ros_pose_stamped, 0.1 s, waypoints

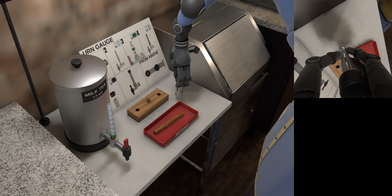R 580 -208 99, -5 5 -100, -68 73 7, 11, tips 0 -17 175, 15 18 177, -15 16 177. Camera 264 761 891, 33 -67 -66, -90 -44 -1
pose: {position: {x: 0.5800, y: -0.2077, z: 0.0992}, orientation: {x: 0.364, y: -0.931, z: -0.034, w: 0.014}}
gripper: {position: 0.0114}
thumb: {thumb_x: 0.0000, thumb_y: -0.0169, thumb_z: 0.1751}
index: {index_x: 0.0152, index_y: 0.0183, index_z: 0.1771}
middle: {middle_x: -0.0152, middle_y: 0.0156, middle_z: 0.1771}

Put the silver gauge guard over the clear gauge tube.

pose: {position: {x: 0.5946, y: -0.1491, z: 0.1632}, orientation: {x: 0.291, y: -0.956, z: -0.036, w: 0.010}}
gripper: {position: 0.0000}
thumb: {thumb_x: 0.0000, thumb_y: 0.0057, thumb_z: 0.1646}
index: {index_x: 0.0152, index_y: -0.0012, index_z: 0.1691}
middle: {middle_x: -0.0152, middle_y: -0.0014, middle_z: 0.1701}
